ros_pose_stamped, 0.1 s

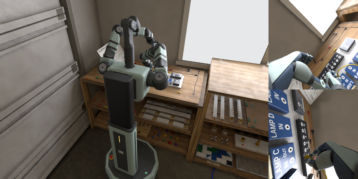R 577 37 125, 26 -37 -89, 90 43 9, 1, tips 16 29 104, 13 47 106, 5 38 53, -9 36 46. L 562 22 338, 0 0 -100, -100 0 0, 81, tips 13 10 103, 18 -89 104, 3 -89 105, -11 -90 102. Base. Camera -867 -504 996, 72 37 -58, 44 -90 -3
right_pose: {position: {x: 0.5769, y: 0.0371, z: 0.1252}, orientation: {x: 0.529, y: 0.817, z: -0.084, w: 0.216}}
right_gripper: {position: 0.0010}
right_thumb: {thumb_x: 0.0164, thumb_y: 0.0291, thumb_z: 0.1042}
right_index: {index_x: 0.0133, index_y: 0.0475, index_z: 0.1055}
right_middle: {middle_x: 0.0054, middle_y: 0.0378, middle_z: 0.0532}
right_ring: {ring_x: -0.0087, ring_y: 0.0364, ring_z: 0.0463}
left_pose: {position: {x: 0.5622, y: 0.0224, z: 0.3379}, orientation: {x: 0.707, y: -0.707, z: -0.001, w: 0.000}}
left_gripper: {position: 0.0806}
left_thumb: {thumb_x: 0.0126, thumb_y: 0.0103, thumb_z: 0.1033}
left_index: {index_x: 0.0178, index_y: -0.0890, index_z: 0.1043}
left_middle: {middle_x: 0.0034, middle_y: -0.0895, middle_z: 0.1053}
left_ring: {ring_x: -0.0106, ring_y: -0.0901, ring_z: 0.1021}
base: {forward: 0.0000, left: 0.0000, turn_left: 0.000}

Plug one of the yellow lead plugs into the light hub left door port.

right_pose: {position: {x: 0.6041, y: 0.0155, z: 0.1238}, orientation: {x: 0.505, y: 0.811, z: -0.122, w: 0.268}}
right_gripper: {position: 0.0000}
right_thumb: {thumb_x: 0.0155, thumb_y: 0.0487, thumb_z: 0.0962}
right_index: {index_x: 0.0172, index_y: 0.0278, index_z: 0.0967}
right_middle: {middle_x: 0.0054, middle_y: 0.0378, middle_z: 0.0530}
right_ring: {ring_x: -0.0086, ring_y: 0.0364, ring_z: 0.0463}
left_pose: {position: {x: 0.5621, y: 0.0225, z: 0.3379}, orientation: {x: 0.707, y: -0.707, z: -0.001, w: 0.001}}
base: {forward: 0.0000, left: 0.0002, turn_left: 0.000}
